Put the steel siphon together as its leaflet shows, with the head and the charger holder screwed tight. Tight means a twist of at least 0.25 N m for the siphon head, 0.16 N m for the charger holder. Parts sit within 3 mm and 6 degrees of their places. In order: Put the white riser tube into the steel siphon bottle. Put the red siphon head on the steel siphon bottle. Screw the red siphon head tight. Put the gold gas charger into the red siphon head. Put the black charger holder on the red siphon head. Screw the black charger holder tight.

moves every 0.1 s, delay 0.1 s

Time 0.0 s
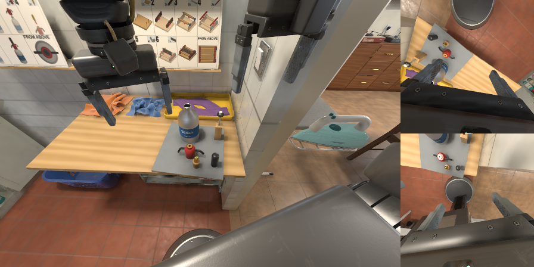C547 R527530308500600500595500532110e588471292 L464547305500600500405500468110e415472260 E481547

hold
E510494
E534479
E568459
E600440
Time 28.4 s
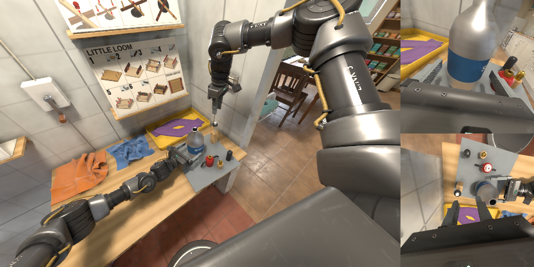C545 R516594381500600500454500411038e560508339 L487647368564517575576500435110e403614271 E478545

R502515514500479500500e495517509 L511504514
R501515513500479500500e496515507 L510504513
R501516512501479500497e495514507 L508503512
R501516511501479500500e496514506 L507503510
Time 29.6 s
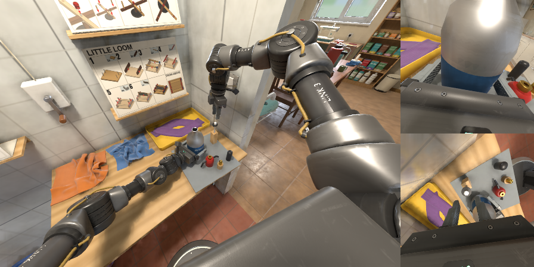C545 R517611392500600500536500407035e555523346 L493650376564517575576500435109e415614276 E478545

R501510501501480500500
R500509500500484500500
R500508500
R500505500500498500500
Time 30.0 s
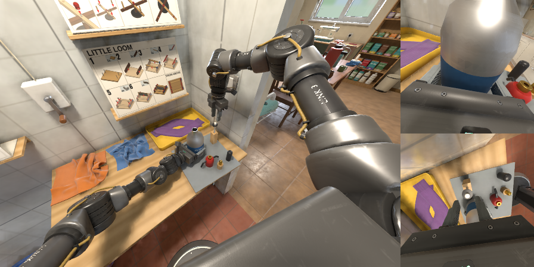C545 R517614392500600500554500416035e554525346 L493650376564517575576500435092e415614277 E478545

R500503500
hold
hold
hold
R500501500500500500491
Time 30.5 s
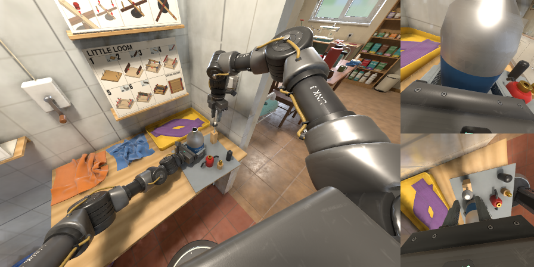C545 R518615393500600500554500416035e555525346 L493650376564517575576500435092e415614277 E478545

R500503500
R500507499500500501500 L499499499
R500511499
R500513499
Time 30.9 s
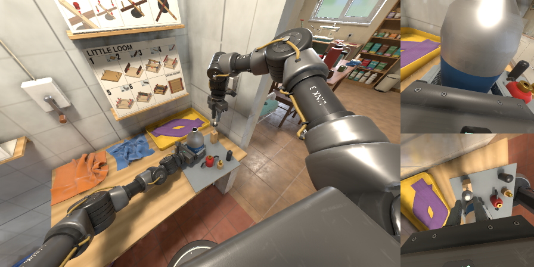C545 R518617392499600500554501416026e555526346 L493650376564517575576500435092e415614276 E478545

R500514499 L499498500
R499513500
R499512500
R499509500 L499497500
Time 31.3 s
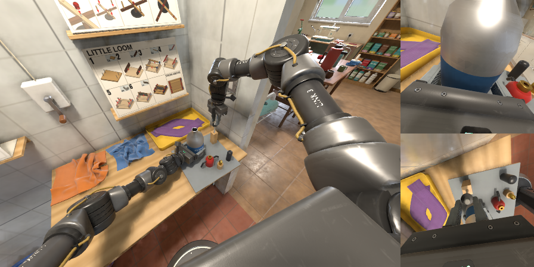C545 R517623392499600500554501416026e555530347 L493650376564517575576500435092e414614276 E478545

R499506500 L500497500
R499502500
L501497499500500500500
hold
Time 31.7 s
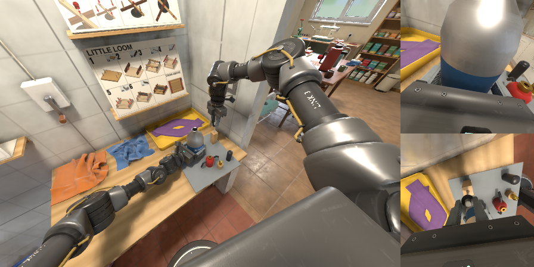C545 R517625393499600500554501416026e555531347 L493650376564517575576500435092e414613276 E478545

hold
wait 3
R501499499
hold
hold
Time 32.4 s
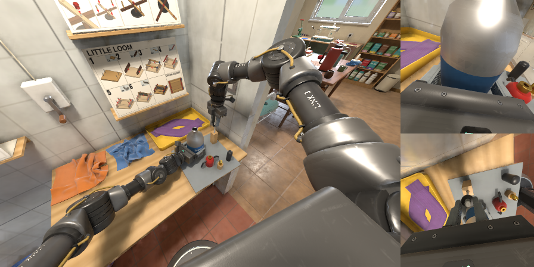C545 R517624393499600500554501416026e555531347 L493650376564517575576500435092e414613276 E478545

hold
R500500498500500499500 L499498500
R499500497500500499482 L497497500
L494496500
L492496499
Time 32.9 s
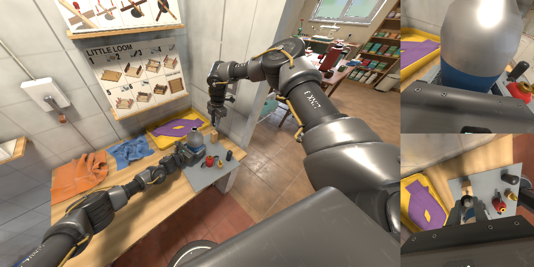C545 R517625392500600500554500416019e555531347 L492649376564517575576500435092e413613276 E478545

L491497499
L490497500
L490498500
R500500500500500500495 L491498500
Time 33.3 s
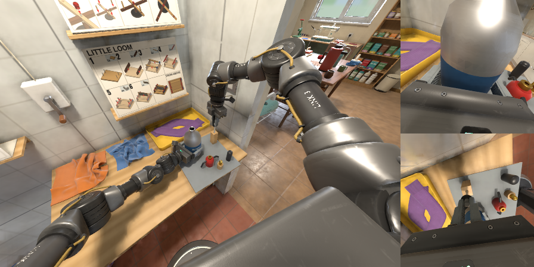C545 R517625392500600500554500416012e555531347 L488649377564517575576500435092e410613276 E478545

L493500499
L495500500
L497501500
L498501499
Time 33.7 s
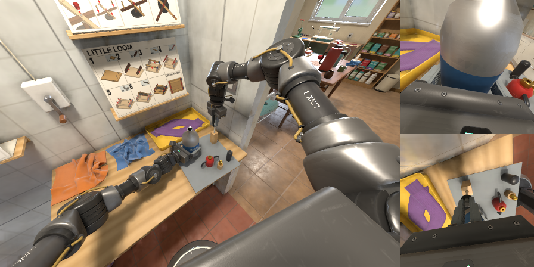C545 R517625392500600500554500416012e554531348 L486649377564517575576500435092e409613276 E478545

L500501499
L500501499
hold
L500499499
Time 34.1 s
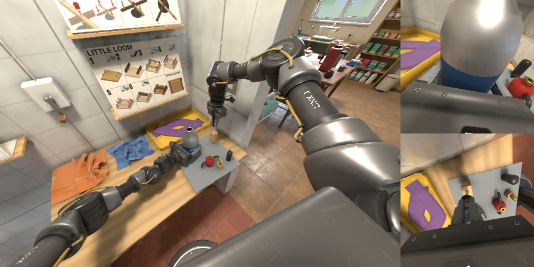C545 R517625392500600500554500416012e554531348 L486650377564517575576500435092e410613276 E478545

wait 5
L501499499
hold
hold
R501497499 L500500499
R501493499
R501487499 L500501499
R500483499
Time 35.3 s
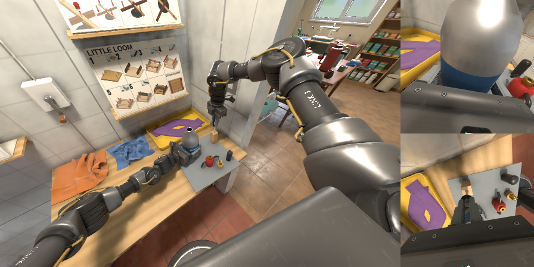C545 R518623392500600500554500416012e555529347 L486650376564517575576500435092e410613275 E478545

R500479498
R500476498
R500473498
R501472499
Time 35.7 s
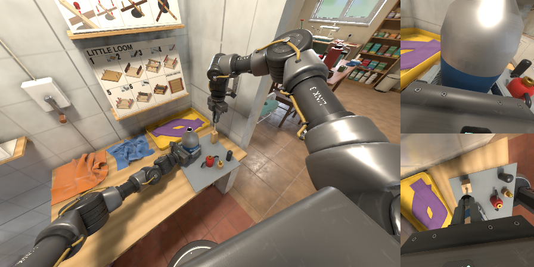C545 R518616392500600501554501416012e556525346 L486650377564517575576500435092e410613276 E478545

R500471500
R501471501499500499500
R500471501
R500470500
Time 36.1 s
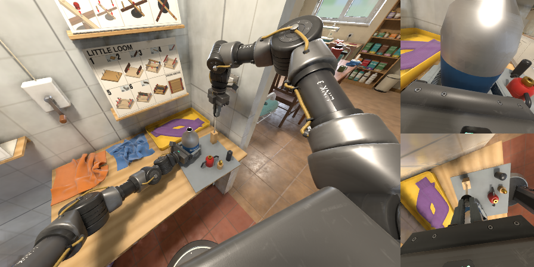C545 R518604392500600500554500416012e555518344 L486650377564517575576500435092e410613276 E478545

R498464499
R496456499
R492455497
R490461495
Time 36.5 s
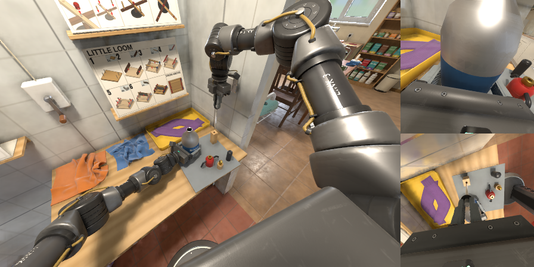C545 R517590392500600500554500416012e551509340 L486650377564517575576500435092e410613276 E478545

R487469492
R485474491e486482488
R481480490e485483487
R479484488e485484487
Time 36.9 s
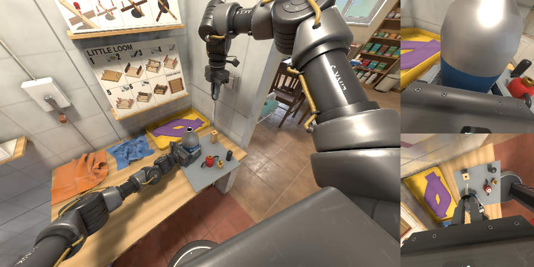C545 R512578389501600500554500416012e546502336 L486650377564517575576500435092e410613276 E478545

R478488486
R477490485
R476493485
R476496485
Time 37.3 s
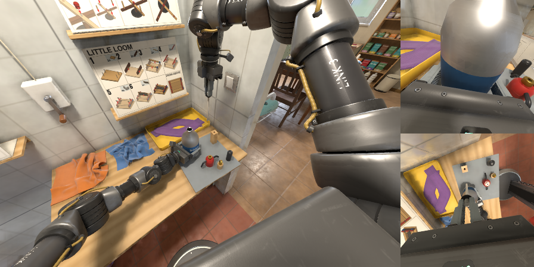C545 R503573383501600500554499416012e541498332 L486650377564517575576500435092e410613276 E478545

R475497486
R475499486500499501500
R476500487
R477502487
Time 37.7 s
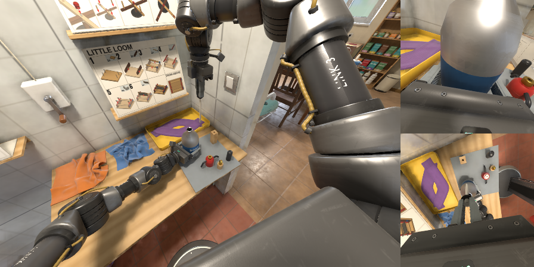C545 R494572378500600500554500416012e536498331 L486650377564517575576500435092e410613276 E478545

R479501487
R480501488
R482501489
R485502491
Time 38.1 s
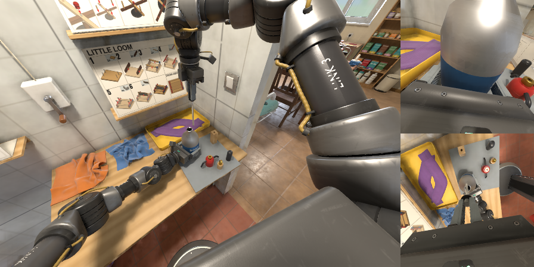C545 R486572374500600500555500416012e533498330 L486650377564517575576500435092e410613276 E478545

R491501495
hold
hold
hold
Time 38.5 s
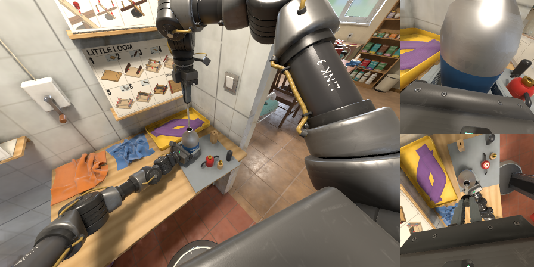C545 R482573372500600500555500416012e530498330 L486650377564517575576500435092e410613276 E478545

hold
R499504500
R499509500
R500515500
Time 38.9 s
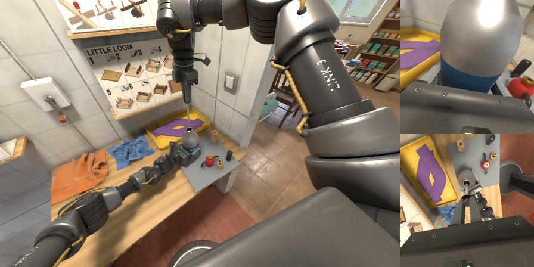C545 R482574372500600500555500416012e530499330 L486650377564517575576500435092e410613276 E478545

R501519500
R501525500
R500530500
R500535500
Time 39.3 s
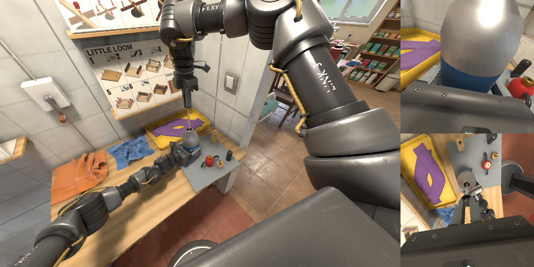C545 R482582372500600500555500416012e532504334 L486650377564517575576500435092e410613276 E478545

R500537499
R500539499
R500538499
R500536500
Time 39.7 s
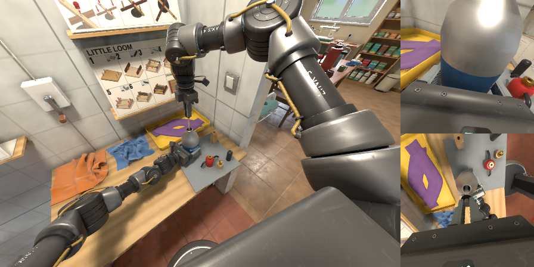C545 R482596372500600500554500416012e533512339 L486650377564517575576500435092e410613276 E478545

R499533500
R500528500
R500523499
R500517499
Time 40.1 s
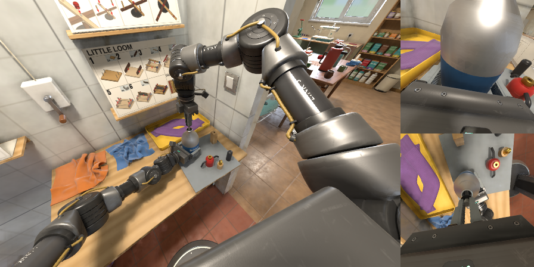C545 R482608372500600500554500416012e533519341 L486650376564517575576500435092e410613276 E478545

R500513499
R501509499
R501506500
R501504500
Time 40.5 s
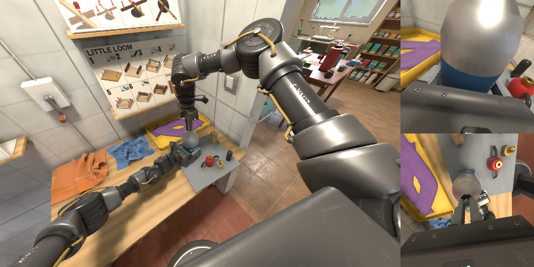C545 R482613371500600500555500416012e533522342 L486650377564517575576500435092e410613276 E478545

R500503500
hold
hold
R500500500
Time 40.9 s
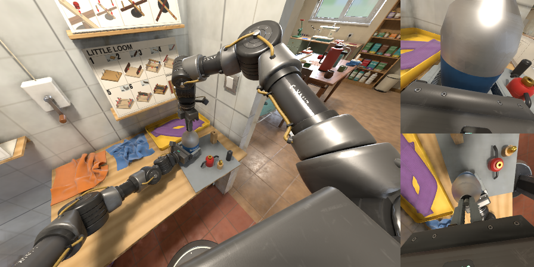C545 R482614372500600500555500416012e533522343 L486650377564517575576500435092e410613276 E478545

hold
hold
R500501501
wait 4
R499501501
hold
hold
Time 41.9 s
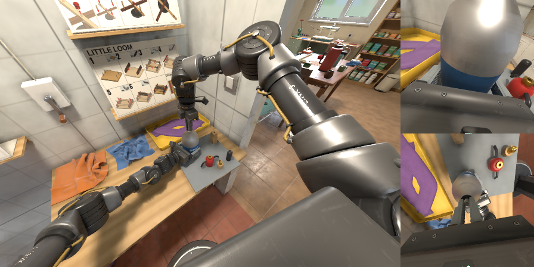C545 R482614372500600500554500416012e532522343 L486650377564517575576500435092e410613276 E478545

R500502500
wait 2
R500501500500501500518
hold
R500500500
R500500500501500500500
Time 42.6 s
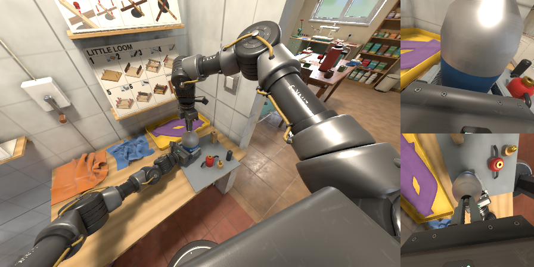C545 R482614372500600500554500416022e533522343 L486650377564517575576500435092e410613276 E478545

R500499500
hold
hold
hold
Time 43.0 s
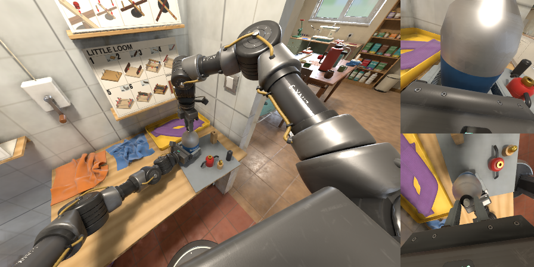C545 R482614372500600501554500416030e533522343 L486650377564517575576500435092e410613276 E478545

R501492500500500500505
R502486499500500500510
R504481498
R506482496500500500505
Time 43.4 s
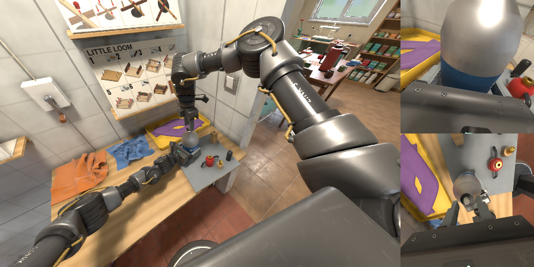C545 R483610371500600501554500416040e534519342 L486650377564517575576500435092e410613276 E478545

R509483494
R511486490499500500505
R515488489
R517491488500500500505
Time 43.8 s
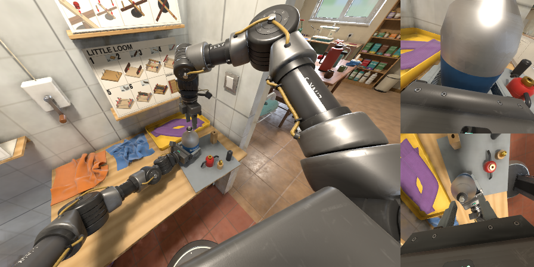C545 R486605369500600500554500416050e538516341 L486650377564517575576500435092e410613276 E478545

R519495486
R520500484500500500505
R521505483
R521508484499500500504
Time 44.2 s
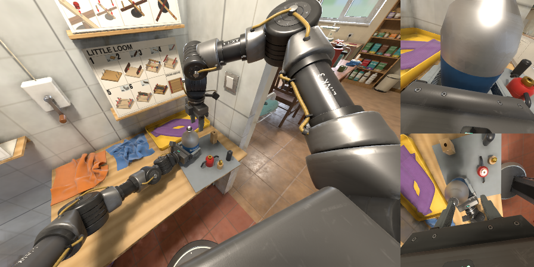C545 R494604363500600501554501416060e549513342 L486650377564517575576500435092e410613276 E478545

R520512484
R520516484
R519520485
R517523487
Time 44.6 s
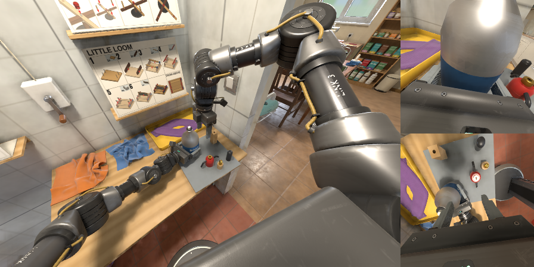C545 R502609357500600500554500416064e557516343 L486650377564517575576500435092e410613276 E478545

R515527489
R513529491
R511532492
R508533494e501519506
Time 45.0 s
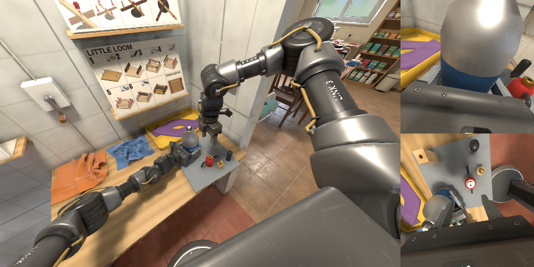C545 R506619353500600500554500416064e560520345 L486650376564517575576500435092e409613276 E478545

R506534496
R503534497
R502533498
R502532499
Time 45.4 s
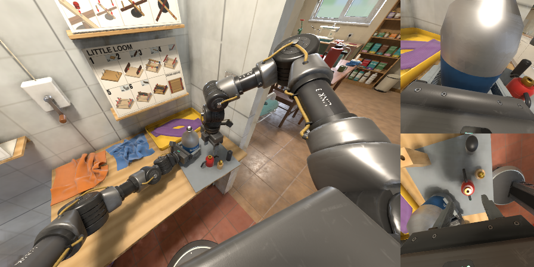C545 R509633352500600500554500416064e560531348 L486650376564517575576500435092e409613276 E478545

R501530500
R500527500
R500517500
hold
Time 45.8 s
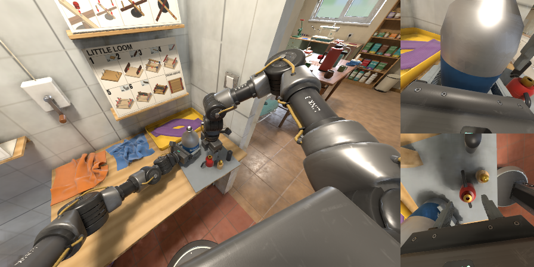C545 R509644352500600500554500416064e558538349 L486650376564517575576500435092e409613276 E478545

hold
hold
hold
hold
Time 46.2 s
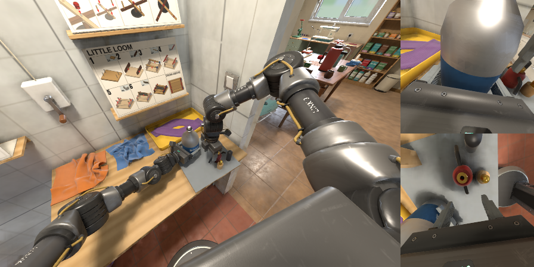C545 R509644352500600500554500416064e559538349 L486650377564517575576500435092e409613276 E478545

hold
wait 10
R506497503500498500500
R511494506501495500500e514501499
R516493508501494500500e521503499
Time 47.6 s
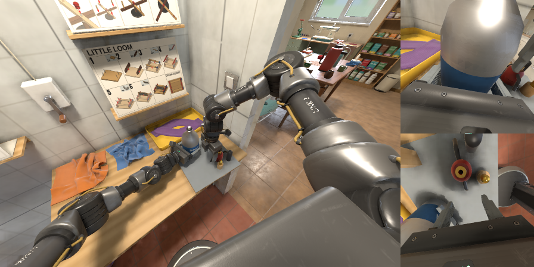C545 R509643352500600500554500416064e559538349 L486650376564517575576500435092e410613276 E478545

R516495508500494500500e519502499
R516496509500494500500e515497498
R515497509500494500500
R514499509500493500500
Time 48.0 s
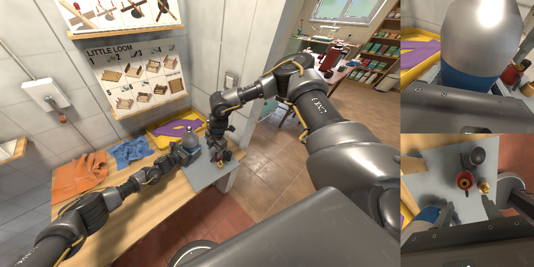C545 R515642355500600501561501421064e566539349 L486650377564517575576500435092e410613276 E478545

R513500508500494500500
R512503507500494500500
R510505505500494500500
R507508504
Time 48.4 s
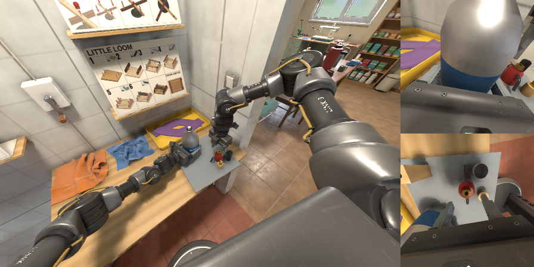C545 R520641358500600501568501426064e571538348 L486650376564517575576500435092e409613276 E478545

R505510503
R502513501e502512501
R501515500e503519502
R500518499e501520502 Le501500500
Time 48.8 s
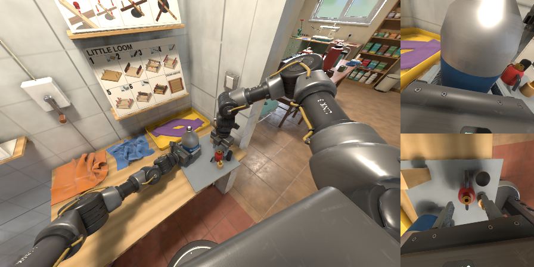C545 R523645360500600500570501429064e572542348 L486649377564517575576500435092e409613276 E478545

R501519499e498518501
R501521499e496515501 Le499503500
R499518500e495513501
R499515501
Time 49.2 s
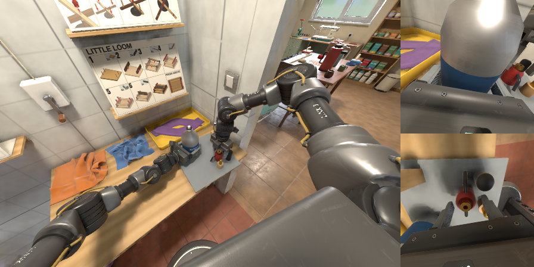C545 R523652359500600500570500429064e571548349 L486649376564517575576500435092e410613275 E478545

R501514500
R500508501
R500505500
hold
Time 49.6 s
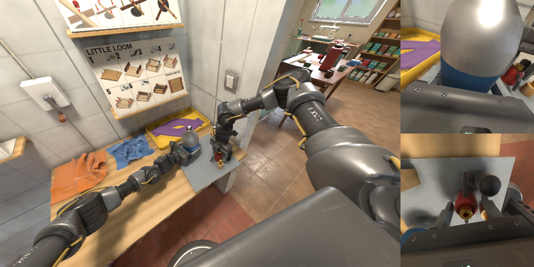C545 R523657360500600500570501429064e571551349 L486649376564517575576500435092e409613276 E478545

R500501500
hold
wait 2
R499500500500500499494
R499500501499499499472
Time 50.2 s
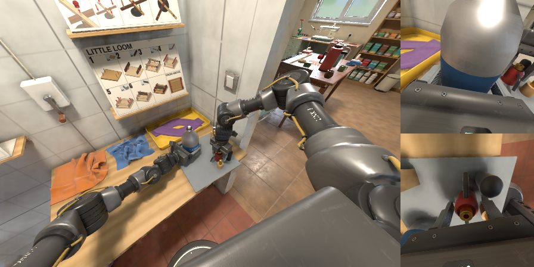C545 R523657360500600501570500429064e570551349 L486649377564517575576500435092e409613276 E478545

hold
hold
R500500500
hold
hold
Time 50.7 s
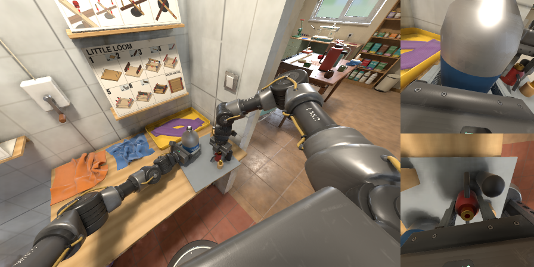C545 R522657360501600500571499429046e569551349 L486649377564517575576500435092e409613276 E478545

R500495500
R500489500501501501500
R499481500
R499476500
R499468501
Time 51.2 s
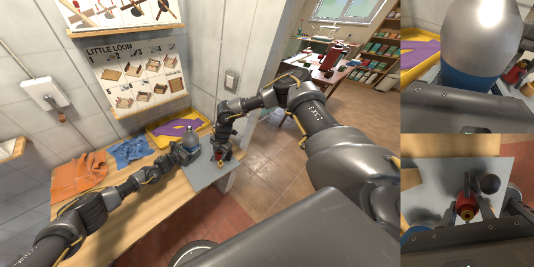C545 R522653360500600501570501429046e571547349 L486649376564517575576500435092e409613276 E478545

R499463501
R499460500
R500461499
R500461500499499499500
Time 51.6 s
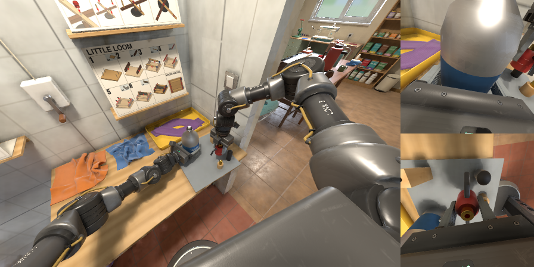C545 R522639360499600501570501429046e574538347 L486649377564517575576500435092e409613276 E478545

R498461501499498499500
R495460502500496500500
R493461502500494500500e496474495
R490462504500491500500e492473495
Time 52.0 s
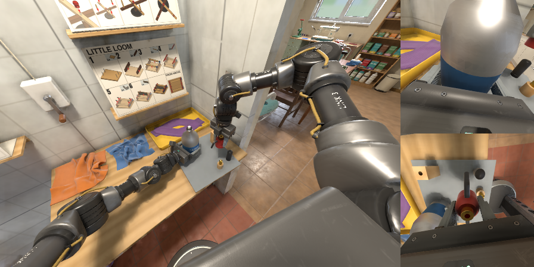C545 R521624360500600501572501431046e575528345 L486649377564517575576500435092e409613276 E478545

R486463505500490500500e487473495
R482466506500489500500
R477467506500488500500
R473472507500487500500
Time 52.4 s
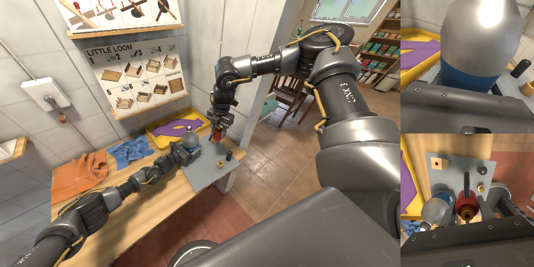C545 R515611362500600500581500442046e569519343 L486650377564517575576500435092e410613276 E478545

R469477509500487500500
R466483510500488500500
R464487511500489500500
R463492511500491500500e459493497
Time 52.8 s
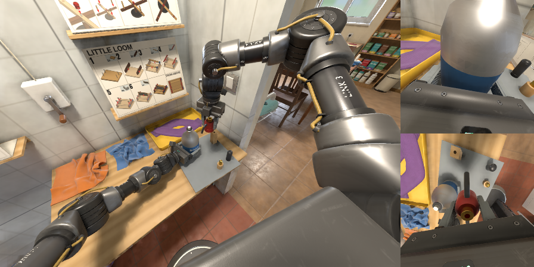C545 R503602365500600500590500456046e556515343 L486650377564517575576500435092e410613276 E478545

R463494511500492500500e457490494
R466498511e459494494
R470502510501497500500
R476506508
